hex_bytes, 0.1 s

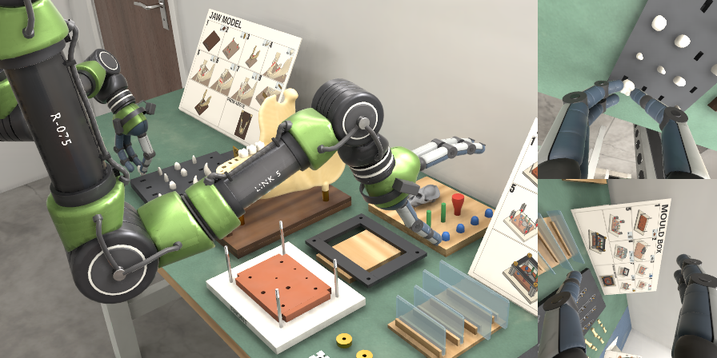R 215 548 884, 81 48 34, 40 -87 27, 126, tips 0 -75 146, 12 74 147, -12 74 147. L -375 744 1430, 0 100 0, 81 0 -59, 11, tips 0 12 146, 12 -14 145, -12 -18 146. Base. Camera 809, -5 49 87, 100 10 0

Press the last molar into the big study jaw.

8008008008008008000008008008008008008008008008008038D6777800800800FFF800800800800800800800800800800800800
